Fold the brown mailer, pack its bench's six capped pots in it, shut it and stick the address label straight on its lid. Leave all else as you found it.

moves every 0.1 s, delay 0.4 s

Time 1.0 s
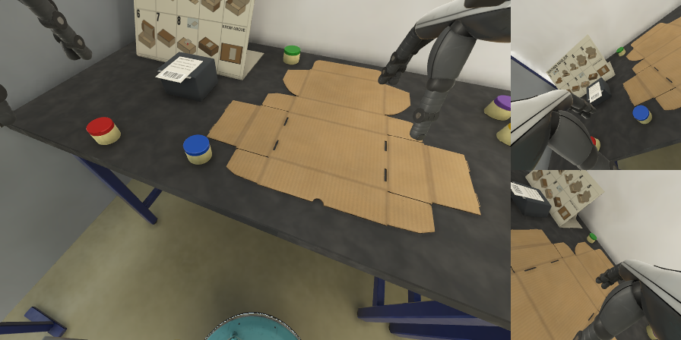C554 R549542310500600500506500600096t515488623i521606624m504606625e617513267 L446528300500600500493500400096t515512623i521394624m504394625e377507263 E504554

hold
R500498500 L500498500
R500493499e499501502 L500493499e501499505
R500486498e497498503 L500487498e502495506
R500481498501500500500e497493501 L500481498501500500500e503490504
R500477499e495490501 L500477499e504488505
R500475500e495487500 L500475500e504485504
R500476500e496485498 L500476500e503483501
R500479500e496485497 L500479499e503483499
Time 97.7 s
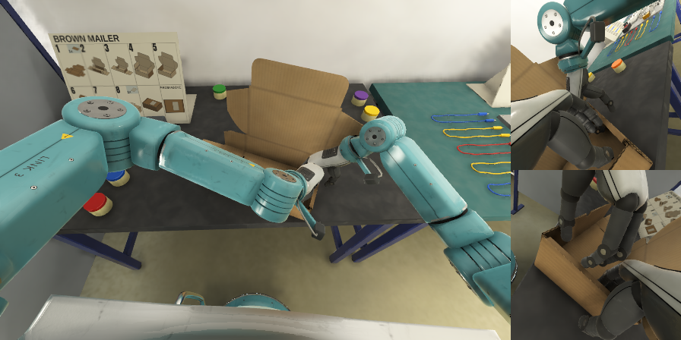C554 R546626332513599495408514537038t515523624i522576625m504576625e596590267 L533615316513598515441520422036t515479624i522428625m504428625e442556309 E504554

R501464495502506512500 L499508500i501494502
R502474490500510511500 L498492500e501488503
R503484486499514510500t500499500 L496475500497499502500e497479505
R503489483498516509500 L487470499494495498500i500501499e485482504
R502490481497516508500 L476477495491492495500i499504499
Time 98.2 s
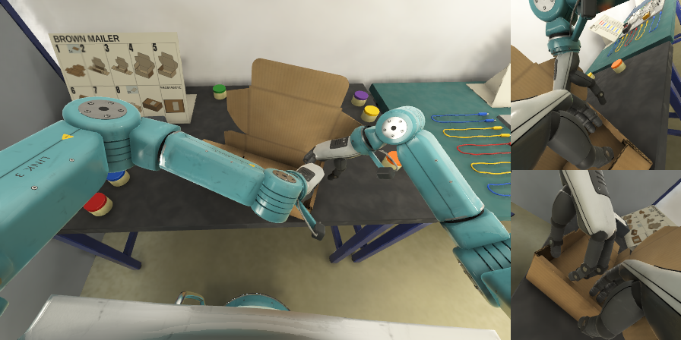C554 R545614332501600499408501540036t515522625i521573625m504573625e599589266 L533615316513598515441520422036t515479624i521428625m504428625e442556309 E504554

R502491482497517508500 L470484495490491493500i499504499
R502491484497515508500 L470488495490490493500
R502495489498509505500 L471490494490490493500
L473490495490491494500e469497494
L482494498493494497500
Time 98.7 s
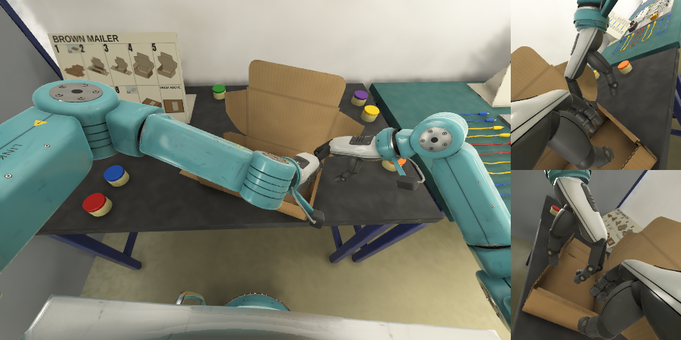C554 R546605325485599500420488559036t515521625i521573625m504573625e604591255 L528606315514599510445516418038t515479624i522424626m504428625e435550310 E504554

R500500501500500500500
L500500500500500500500
R500500500
hold
hold
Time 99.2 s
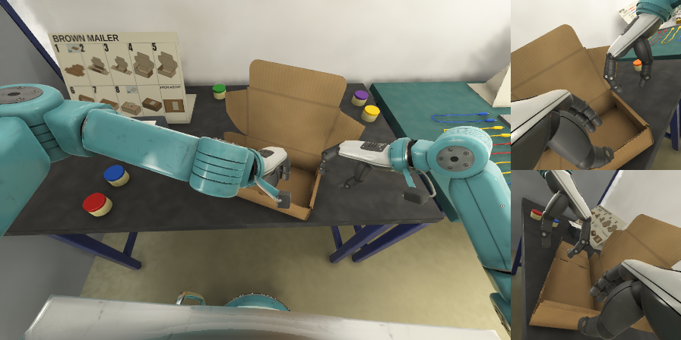C554 R546602319476597500433483572037t515521625i521573625m504573625e606593247 L513599311526596495462505408037t515479624i521427626m504428625e419550307 E504554

hold
B499497504
B496488514
B491476528
B488463543
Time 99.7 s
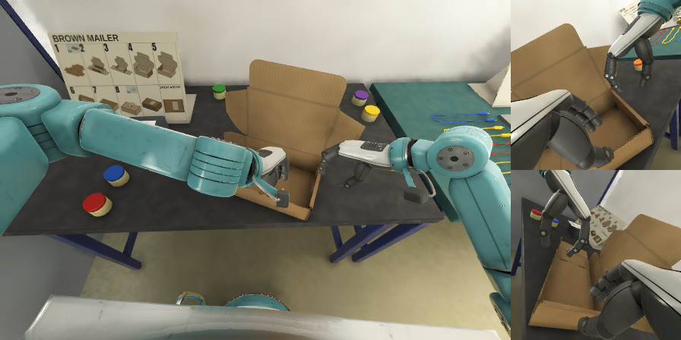C554 R546601319476597501433483572037t515521625i521573625m504573625e606593248 L513599311526596495462505408037t515479624i521427626m504428625e419550307 E504554

B485453554
B483447562
B482443567
B483443568
B484445564
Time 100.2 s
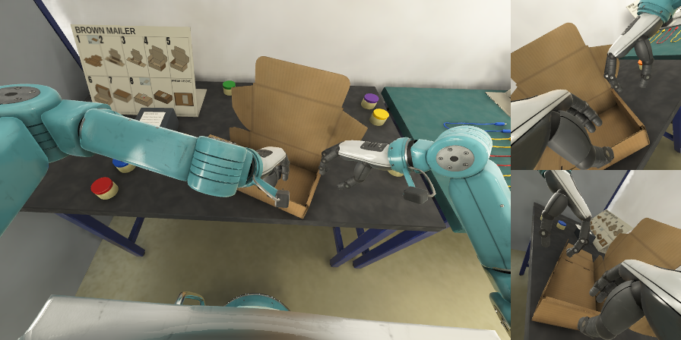C554 R546601319476597500433483572037t515521625i521573625m504573625e604593247 L513599312526596495462505408037t515479624i521427626m504428625e419550310 E504554

B485451557
B487460548
R499500500 B490471536
B494482521
hold
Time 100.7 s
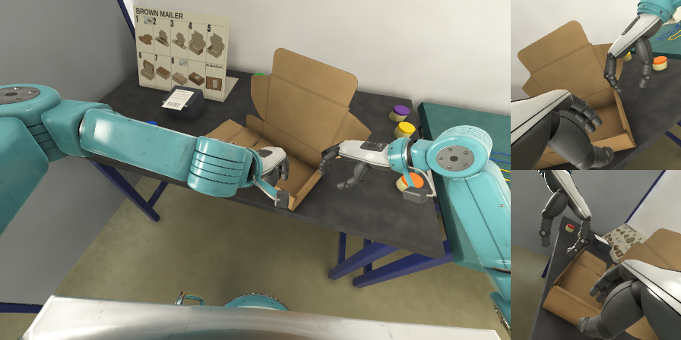C554 R546602319476597500433483572037t515521625i521573625m504573625e603593247 L513599311526596495462505408037t515479624i521427626m504428625e418550310 E504554

hold
hold
hold
hold
hold
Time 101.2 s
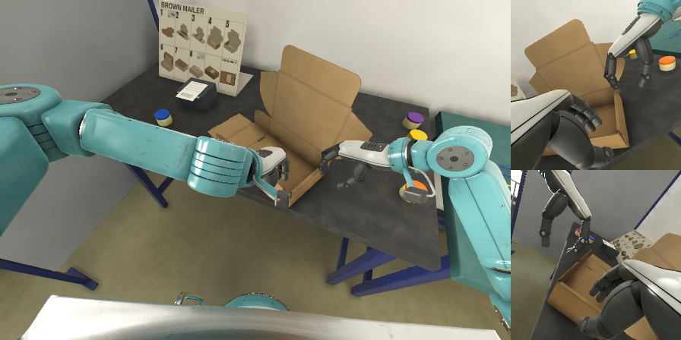C554 R546602319476597501433483572037t515521625i521573625m504573625e605593248 L513599312526597495462505408037t515479624i521427626m504428625e418550307 E504554

L500500500
hold
hold
hold
hold
R500499500 L500499500
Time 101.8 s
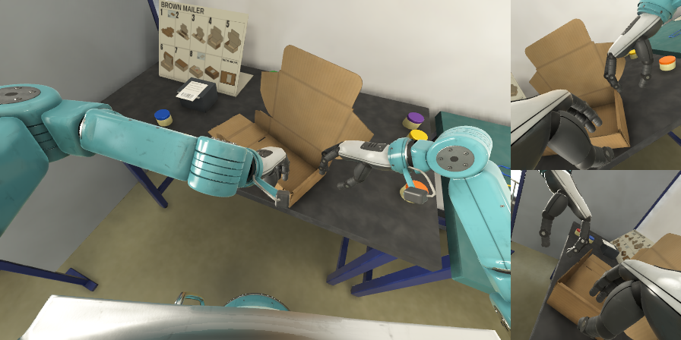C554 R546602319476597501433483572037t515521625i521573625m504573625e606593247 L513599311526596495462505408037t515479624i521427626m504428625e419550307 E504554

Re501503503 Le500501502
Re502506505 Le501504503
Re503509508 L500500500e501506505
Re503511510 Le501506506
R500499500e503513511 Le502508507
Re503513513 L500499500e502509507
Re504513514 Le502509508
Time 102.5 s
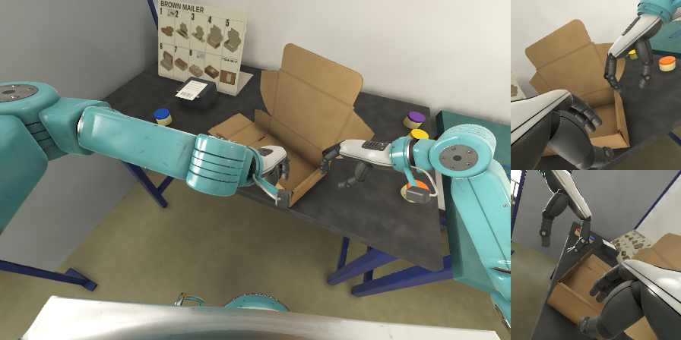C554 R546600318476597500433483572037t515521625i521573625m504573625e606592248 L513597311526596495462505408037t515479624i521427626m504428625e419549307 E504554

Re504514515 Le503509508
Re504514516 Le503509509
Re503513515 L500500500e503509508
R500500500e503511514 Le503508507
Re502509512 Le503506506
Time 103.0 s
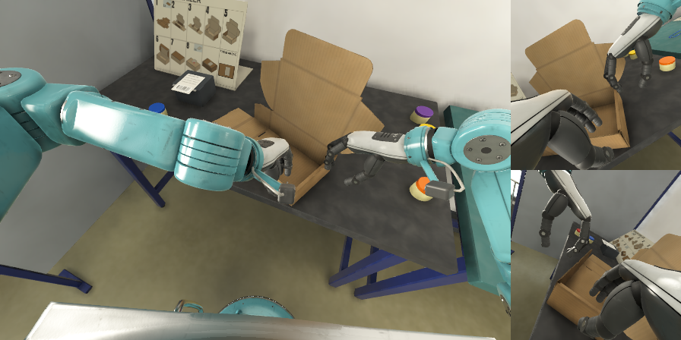C554 R546590315476597501433483572037t515521625i521573625m504573625e608590250 L513587307526596495462505408037t515479624i521427626m504428625e420544307 E504554

R500501500e501508509 L500501499e502505505
R500501500e501505506 L500501500e502504503
Re501503503
hold
hold
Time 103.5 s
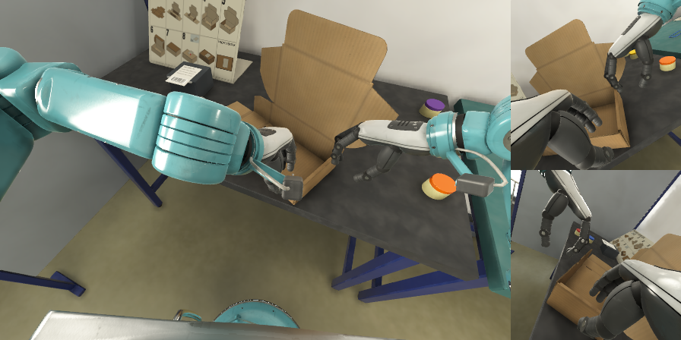C554 R546581311476597501433483572037t515521625i521573625m504573625e609587254 L512578303526596495462505408037t515479624i521427626m504428625e421539307 E504554

hold
E496490
E487465
E475434
E467412
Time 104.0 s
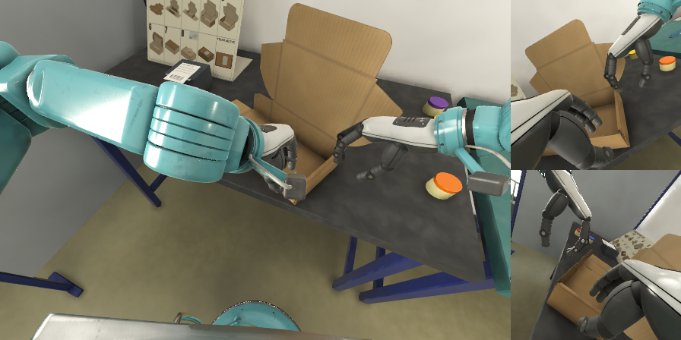C554 R546578310476597501433483572037t515521625i521573625m504573625e609585255 L512575302526596495462505408037t515479624i521427626m504428625e421537307 E504554

E466410
E474429
hold
hold
hold
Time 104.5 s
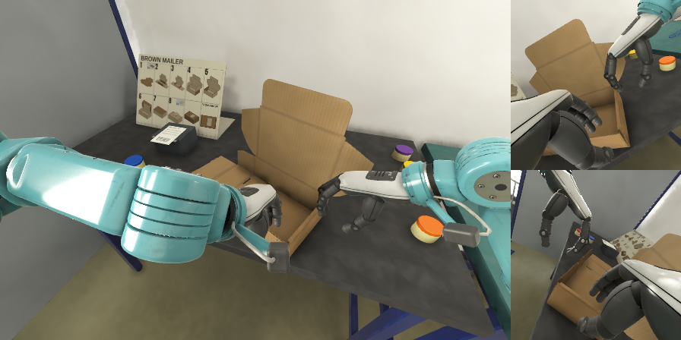C538 R537584310476597498426483565037t515521625i521573625m504573625e606591263 L505581299526596498472505404037t515479624i521427626m504428625e414543294 E498538

hold
hold
hold
hold
R492501502499508500500t500502500i500499500 L479495506501499496500t500505500i500496500m500495501
R485502503499515501500t501510498i500494499m500497499 L457490513501498493500i500495500
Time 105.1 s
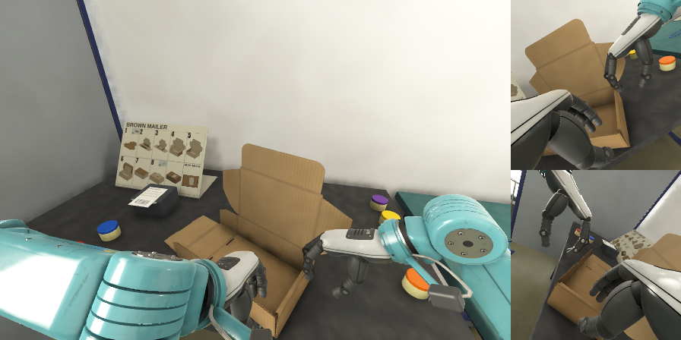C527 R531588311476597496421483559037t515521625i521573625m504573625e603595268 L500585298526596499479505402037t515479624i521427626m504428625e409547287 E494527

R480501503499518501500t500502500i500498500m500498500 L446487517501497491500m500496500
R481501504498518501500t501508498i500495499m500497499 L447487518501497491500e443501450
R482501507498518501500t501516496i499490498m500494499 L447487516501498492500e448498444
R481502510499518501500t500497501i500501501m500500501 L445488511501498491500e455499438
R480501509499518500500i500505501 L445491506501497491500e462500436
R480501506498518500500 L447495506501497491500e472499439
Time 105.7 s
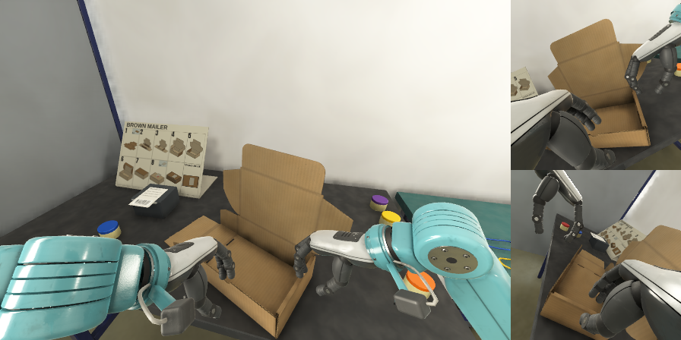C527 R525589313475597500436484575029t515526624i521569625m504571625e600597270 L483581304536593502483509402046t515483624i521422626m504423625e392549275 E494527

R481502503498519501500 L451502515501497491500
R482502500499519501500 L454508525502497490500
R483501498499518501500 L457513531502497490500
R483501498499518501500e472498511 L458515533501497491500
R482501499499517501500e486480522 L459516534501497491500
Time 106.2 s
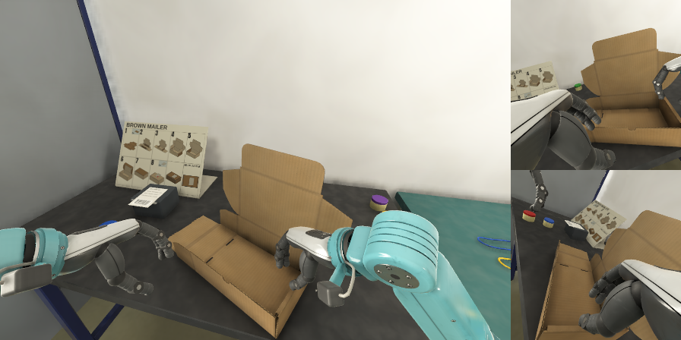C527 R516589317474597504462486591029t515525625i521569625m504570625e586599278 L457576309549587505488512402046t514484624i521422626m504423625e369548243 E494527

R481501501498517501500e503455538 L462515532502497491500
R482501504498518501500e507435545 L476510520
R483501504498519501500e498429540 L492504507501499498500
R484501504497519501500e486434530 L500500500
R483502503497518501500e476443521
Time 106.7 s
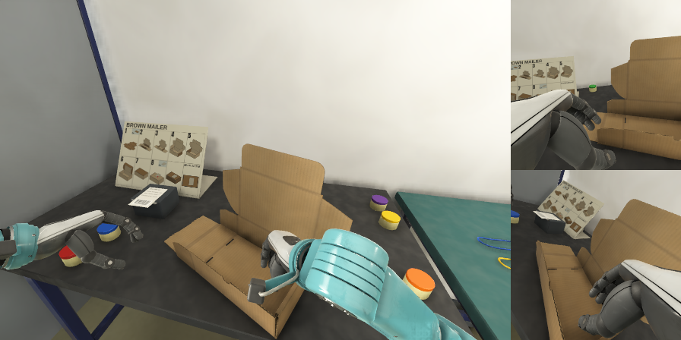C527 R506590316474596511495488599031t515524625i521570625m504570626e573597285 L435582325564577510496516401046t514484624i521422626m504423625e366551233 E494527

R482502504498518501500e471452515
R482501504498518501500e468461509
R481503503498518502500e466470504
R482507503498518502500e468479501
R486521503499515501500e472489499
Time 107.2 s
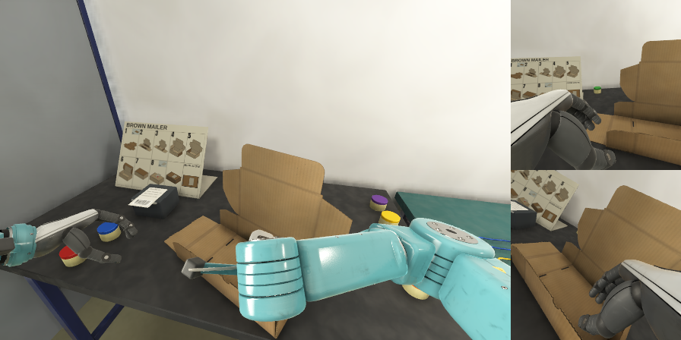C527 R496591319479596516532491595031t515524625i521570625m504570626e569563304 L429585330567573512499518402046t514484624i521422626m504423625e367552234 E494527

R490531502499510500500e479497498
R495523501e489500498
R498508500500501500500
hold
hold
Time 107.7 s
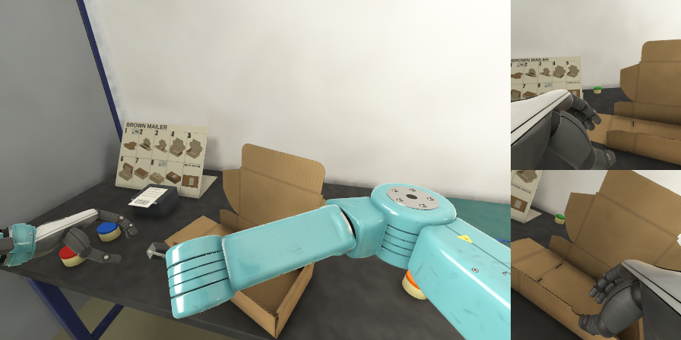C527 R487598321482596520559494581031t515524625i521570625m504570626e552549306 L429584330567573512499518402046t514484624i521422626m504423625e367552234 E494527

E500501
E500509
E501518
E501520
hold
hold
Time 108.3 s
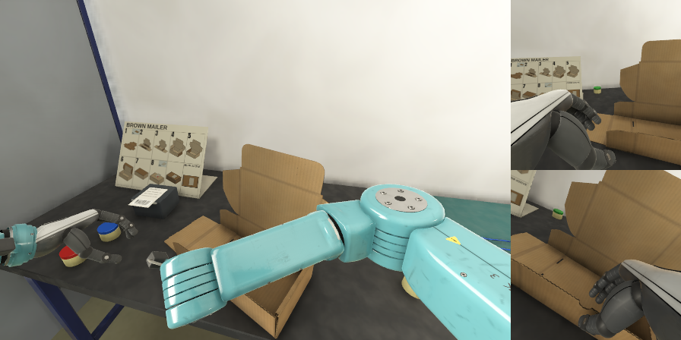C527 R486602321483597520561495579031t515524625i521570625m504570626e549549306 L429585330567573512499518402046t514484624i521422626m504423625e367552234 E494527

hold
hold
hold
hold
hold
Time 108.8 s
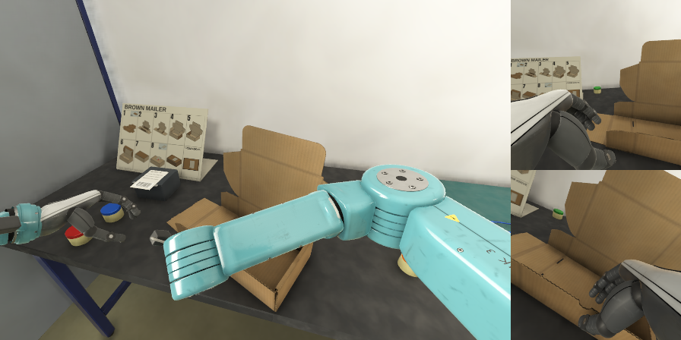C531 R486600321483597520561495579031t515524625i521570625m504570626e549548306 L429583330567573512498518402046t514484624i521422626m504423625e367551235 E494531

R500508500t500507500i500496500m500494500
R499517501
R499521501t500507499i500496500m500494499
R499519501t500505499i500496500m500494499
R500512500t500505500i500496500m500495500
Rt500503500i500495500m500496500
Rt500503500i500495500m500496500
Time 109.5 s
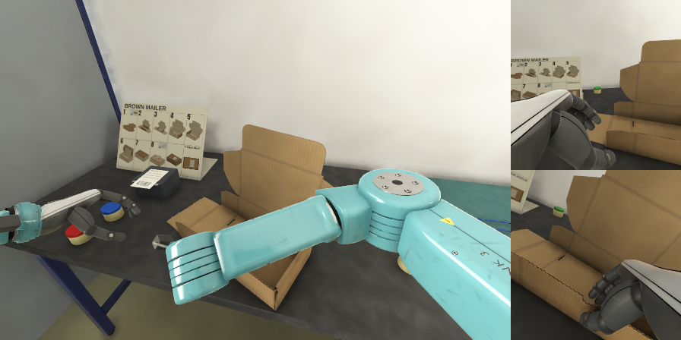C531 R486605322483597520561495579021t515529625i521567625m504565626e549550306 L429583330567573512498518402046t514484624i521422626m504423625e367551235 E494531

Rt500504500i500495500m500495500
Ri500495500m500495500
Rt500504500i500495500m500495500
Rt500504500i500495500m500499500
Rt500504500i500495500m500501500
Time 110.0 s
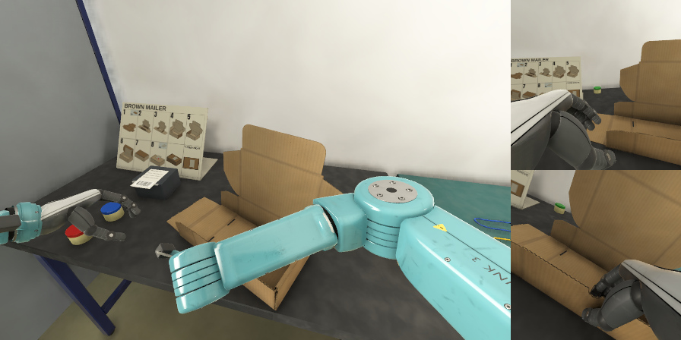C531 R486609322483597520561495579009t516535624i521560625m504558625e548553306 L429583330567573512498518402046t514484624i521422626m504423625e367551235 E494531

Rt500505498i500497499m500497499
Rt501517493i499490495m501492497
Rt503527487i499482491m501489495
Rt504530485i499481490m501489494
R501500500500499501500m501489494
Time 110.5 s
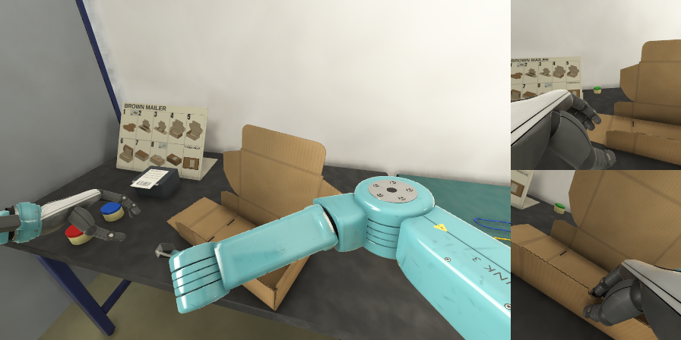C531 R486609322483597520561495579001t516539625i521554626m504555626e549553306 L429583330567573512498518402046t514484624i521422626m504423625e367551235 E494531

R504499498500494501500i503481491
R507498496500487500500e518491503
R510498496500483500500e523489503
R510499496500482500500
R511500496500482500500
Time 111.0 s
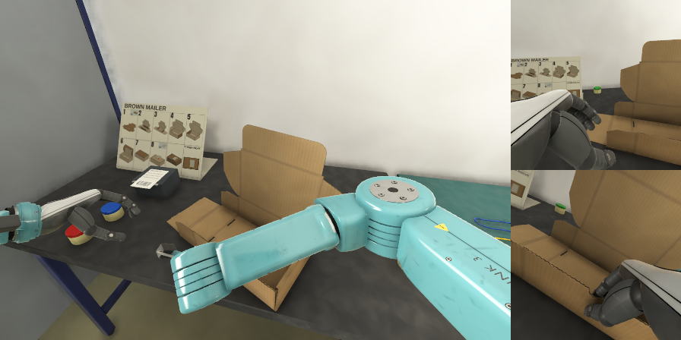C531 R486609322482596519560495580000t515541624i518552624m505553625e549553306 L429583330567573512498518402046t514484624i521422626m504423625e367551235 E494531

R511500496500482500500
R512500497499482500500
R512500498499482500500e532491497
R513500499500482500500e532490495
R513500499500482500500
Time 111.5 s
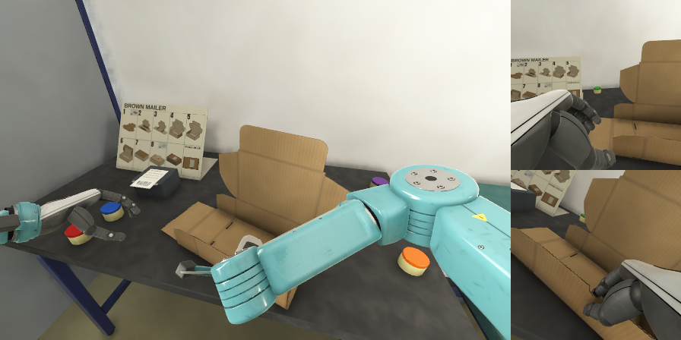C531 R491608319477596514535495593000t517541624i520553625m506552625e561548307 L429583330567573512498518402046t514484624i521422626m504423625e367551235 E494531

R513499500500482500500
R513500500500482500500
R513501501500483500500
R511502502500484500500
R507501502500490501500t501529485m499492496
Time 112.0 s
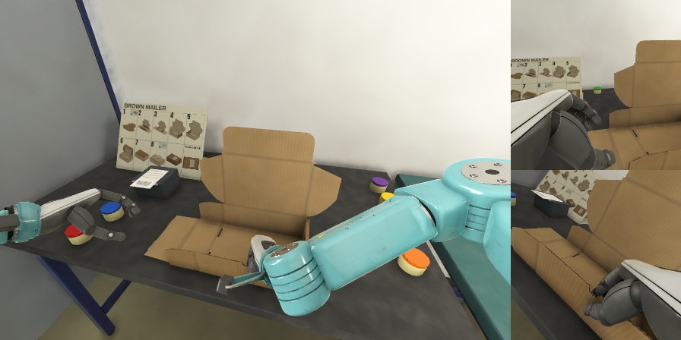C531 R498608318474596505499495600000t517541624i520553625m506551624e578544305 L429583330567573512498518402046t514484624i521422626m504423625e367551235 E494531

hold
hold
hold
R500499500499495499500e502493499
R500498500499490499500
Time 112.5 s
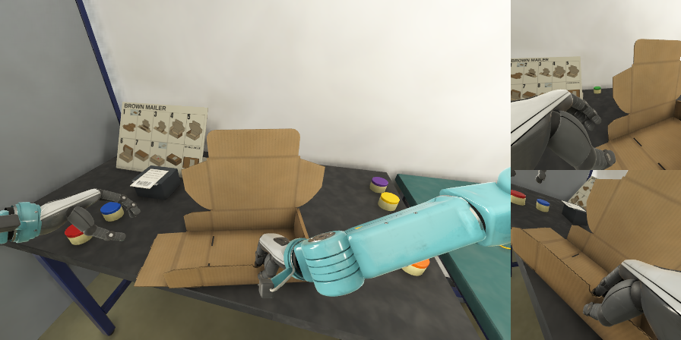C531 R503608318473596499474494596000t517541624i520553625m505551625e593543299 L429583330567573512498518402046t514484624i521422626m504423625e367551235 E494531

R500499500500487500500
R500501500500488501500
R500501501500493500500
hold
hold
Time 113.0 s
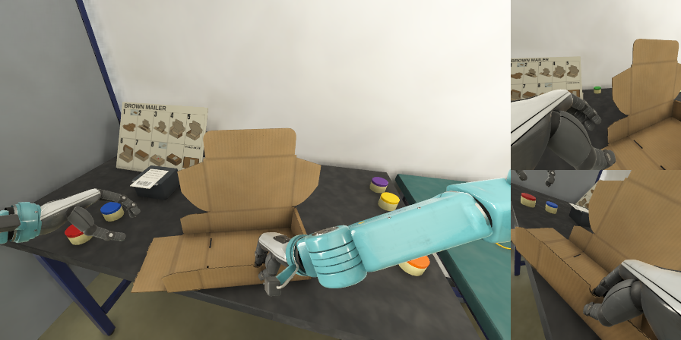C531 R503608318474597496465495594000t517541624i520553625m505551625e594541299 L429583330567573512498518402046t514484624i521422626m504423625e367551235 E494531

hold
L500500497500499500500
L500500495500498500500
L500500496
L500500498500499500500
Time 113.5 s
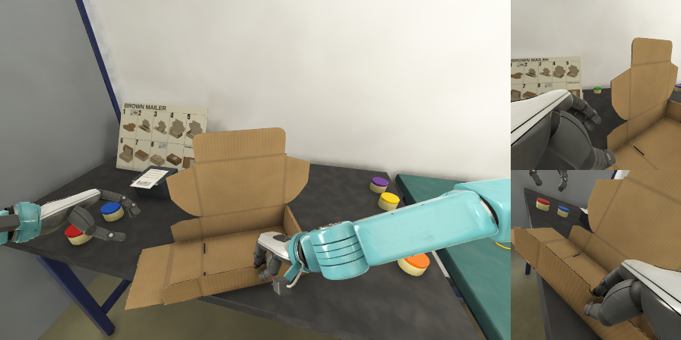C531 R503608318475596493457495590000t517541624i520553625m505551625e596540298 L429583330567573512498518402046t514484624i521422626m504423625e367551235 E494531

L500500500
hold
hold
Rt500529485i500480490
Le501508500
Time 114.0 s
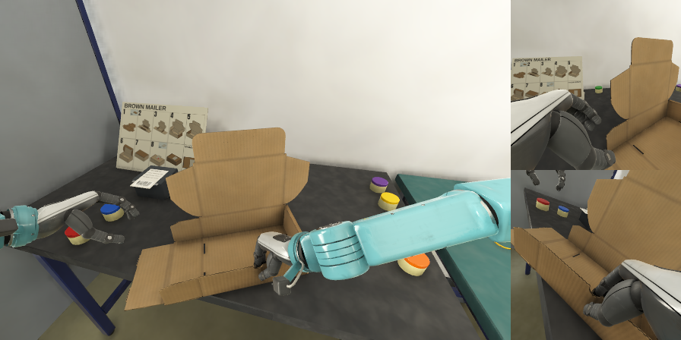C531 R503608318475596493457495590000t517541624i520553625m505551625e596540298 L429583329567573514500518402046t514484624i521422626m504423625e366550233 E494531

Le501515498
Le502515500
Le502513500
Le502514499
Le503516500
Le504518500
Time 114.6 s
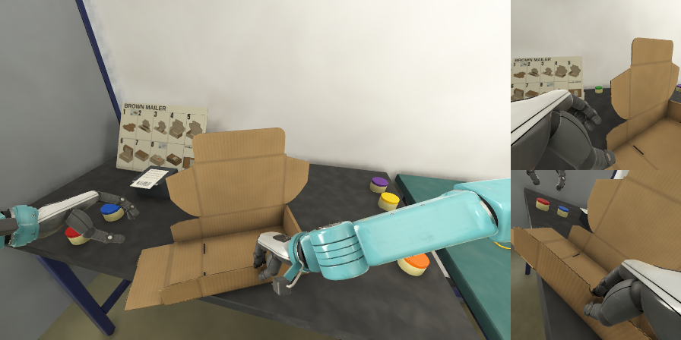C531 R503608318475596494457495590000t516541624i520553625m505551625e596540298 L429583329567573514501518402046t514484624i521422626m504423625e367553233 E494531

Le505520501
Le507523502
Le509526502
Le511528503
Le514530505
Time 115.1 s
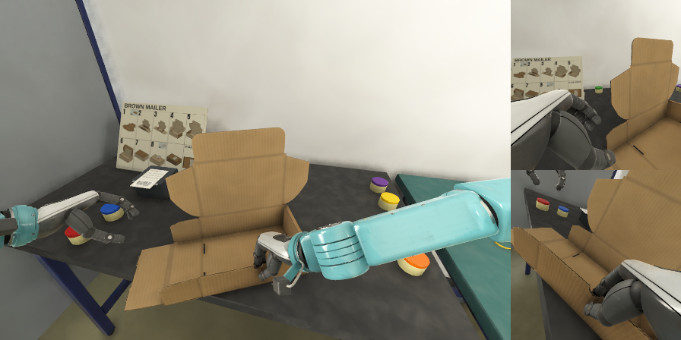C531 R503608318475596494457495590000t516541624i520553625m505551625e596540298 L429583329567573514501518402046t514484624i521422626m504423625e368561232 E494531

Le517532507
Le515526506
hold
hold
hold
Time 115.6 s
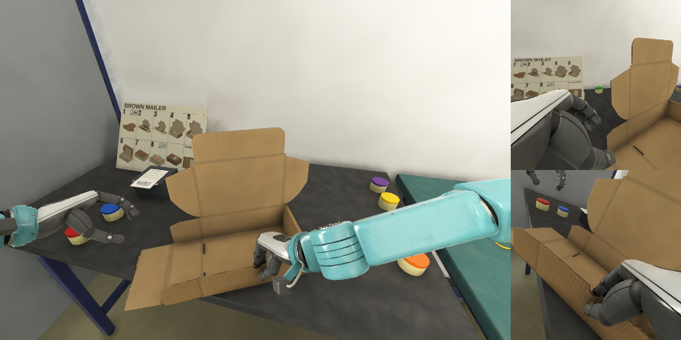C531 R503608318475596493457495590000t516541624i520553625m505551625e596540298 L429583329567573514501518402046t514484624i521422626m504423625e373576234 E494531

R500502499501503500500 L500514515498500496500
R500503498502507501500 L501528530497499491500
R500504498502508501500 L503534536498499488500
R500504498502508501500e494506503 L503533536498498488500
R500505498502509500500t499529485 L504533535498498488500
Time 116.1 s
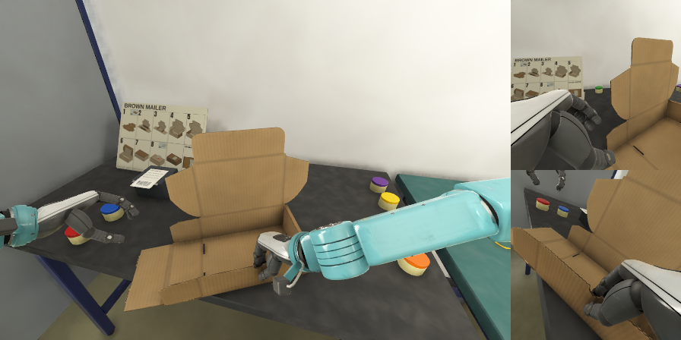C531 R503608318475596494457495590000t516541624i520553625m505551625e596540298 L429583329567573514501518402046t514484624i521422626m504423625e377582235 E494531

R500506498502509500500 L508533533498498489500
L519530521499498493500
R501506499500502500500 L529525508499499497500
L521515501
L508505500
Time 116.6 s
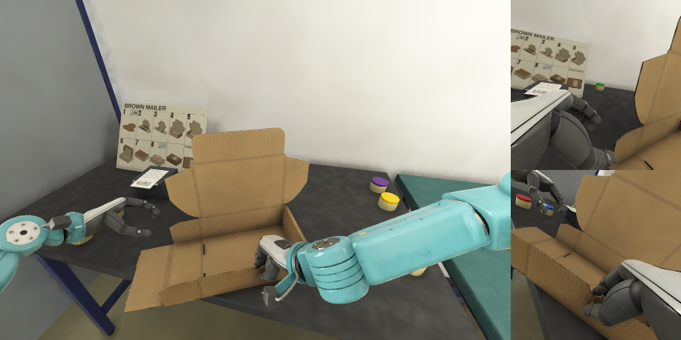C531 R503609318473596503472489596000t515541624i520553625m505552625e594544299 L431600348581557511506512401046t515484624i521422626m504423625e389592247 E494531

hold
L500500500500500499500
hold
hold
L512501493500499500500
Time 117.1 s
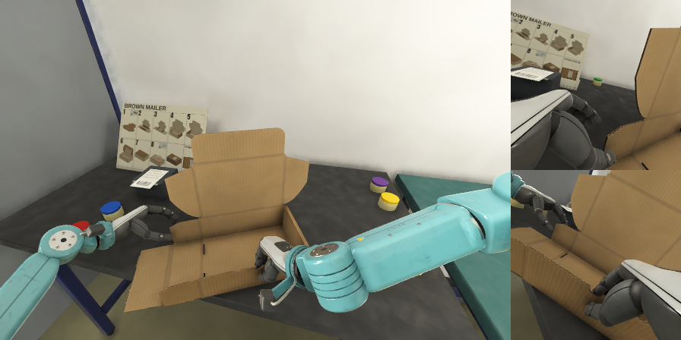C531 R503609318472596505475488596000t515541623i520553625m505553625e593545300 L440609352584553512507510401046t515484624i521422626m504423625e397597251 E494531

L523501484
Rt501528486m500490495 L519500475500499500500
L509500469
L508501468500500500500
L513501470
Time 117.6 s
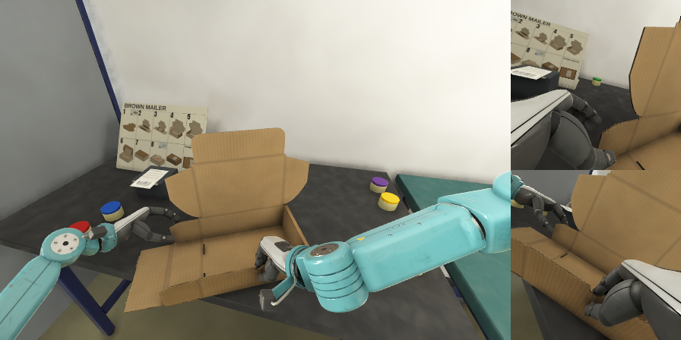C531 R503609318472596505475488596000t515541623i520553625m505553625e593545299 L444609349584553512508510401046t515484624i521422626m504423625e397598250 E494531

L521500475i500503499
L527500480
L532501489500500500500i500503499
L534501496500499501500i500503500
L534501504502495503500
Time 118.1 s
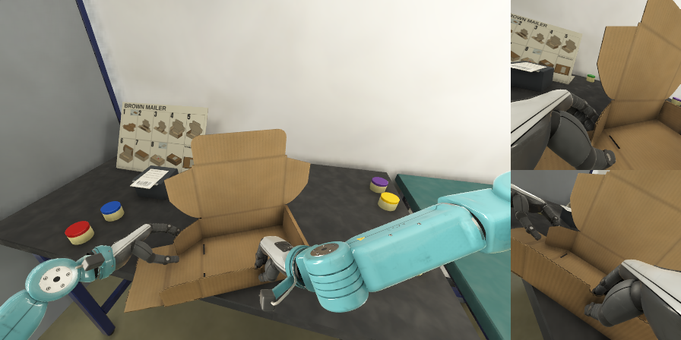C531 R503609318472596505475488596000t515541624i520553625m505553625e593545299 L450609335584553513509511401047t515484624i521420626m504423625e394601236 E494531

L533501510503490505500
L526501513504486506500i501500500
L519501513504484507500i501499500
L516501513503484508500i500498500
L514501512503485508500
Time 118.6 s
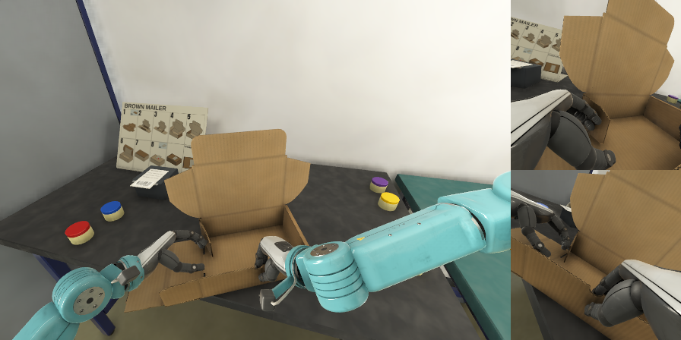C531 R503609318472596505475488596000t515541623i520553625m505553625e593545300 L466609330582554517512512401046t515484624i521424625m504423625e402607234 E494531

L508501508502491505500i500498501e525505501
L503501503i500498501m500499500e506500501
Rt502528486m500489494 Le499499501
L498501500500501500500i500499500
L490501496499506497500
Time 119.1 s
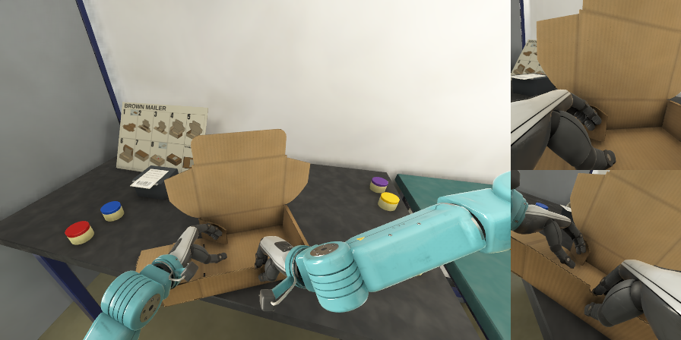C531 R503609318472596505475488596000t515541623i520553625m505553625e593545300 L477609338566562542537522410046t515484624i521423625m504423625e426617235 E494531

L481500491497512494500
L477499488496516493500
L476499487496516492500
L471498487496515492500
L465497488496514493500
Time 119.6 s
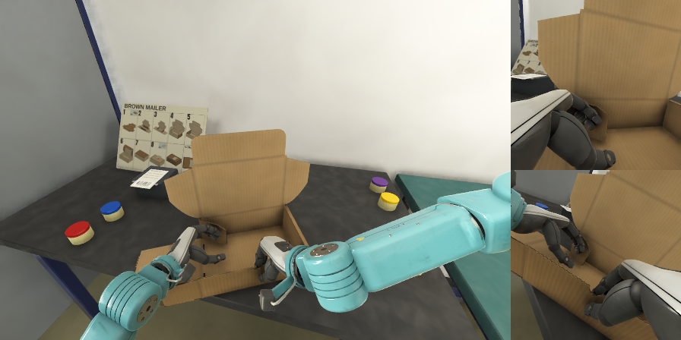C531 R503609318472596505475488596000t516541624i520553625m506553625e593545300 L475610337569561538533520408047t515484624i521422626m504422625e424616235 E494531

L457497487
L455497483499503498500
L463499472
L474500463
L493501457500500500500
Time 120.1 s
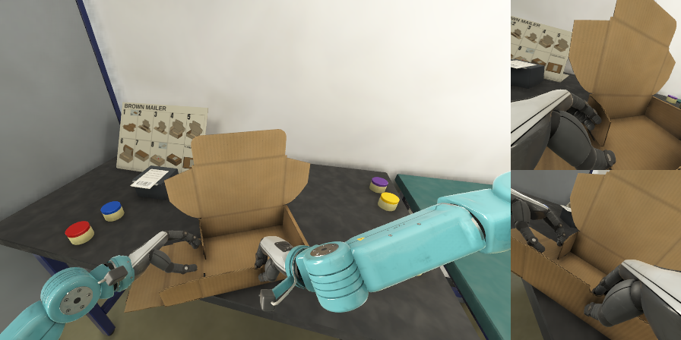C531 R503609318472596505475488596000t516541624i520553625m506553625e593545299 L460608329583553514510511401047t515484624i521422626m504422625e396603234 E494531

L510501459
L527501476
L535501498
L521500519
L501499532
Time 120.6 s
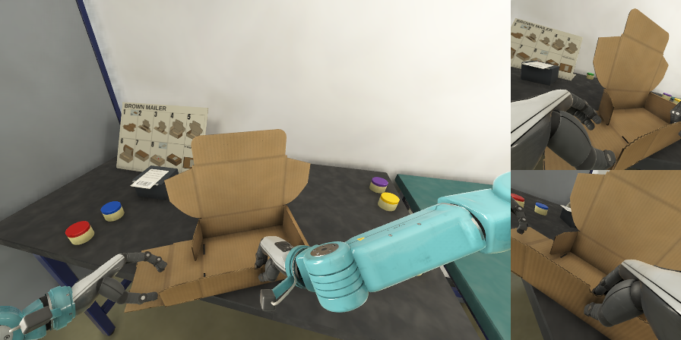C531 R503609318472596505475488596000t516541624i520553625m506553625e593545300 L447608311584553513509511401047t515484624i521422626m504422625e381591216 E494531

L495499537
L501499537
L512499534
L522499530500500500500t501498500
L530500522500502500500
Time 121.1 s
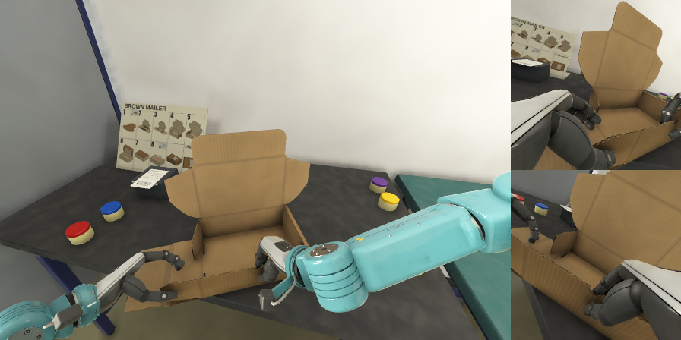C531 R503609318472596505475488596000t516541624i520553625m506553625e593545300 L455608316584553513509511401048t515485624i521422626m504422625e386597219 E494531

L534501514499504500500t501497500
L534501506497509500500i500501500
L533501499496514501500
L529502495495516501500
L525502494495516500500
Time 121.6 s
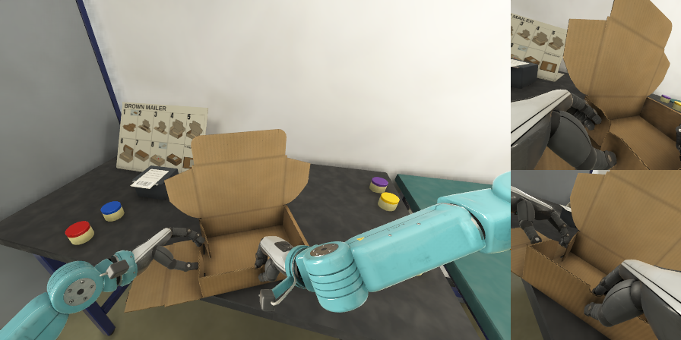C531 R503609318472596505475488596000t516541624i520553625m506553625e593545300 L466608331584552510506510401048t515485624i521422626m504422625e395602237 E494531

L514501496497511500500
L505500498
Lt501501500
L498501500500499500500
L488500503502493500500t500502500
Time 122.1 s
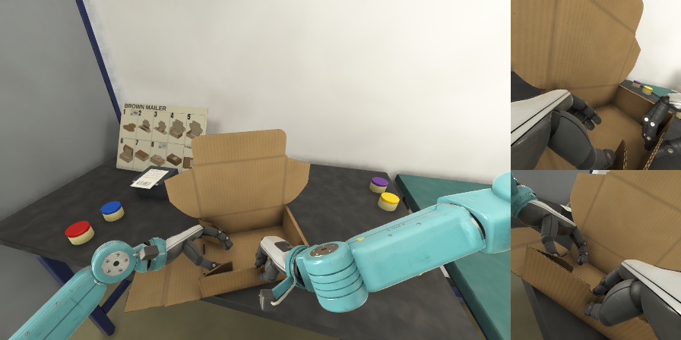C531 R503609318472596505475488596000t516541624i520553625m506553625e593545300 L481608329583553485481502402045t515483624i521423626m504422625e402601250 E494531

Rt502528486m499488493 L477500504503487500500t500502500
L472499504504485500500t500502500
Rm500490495 L472499503505485500500t500502500m501501501
Rt503528486m502494497 L468498495504488499500
L464498485503491498500
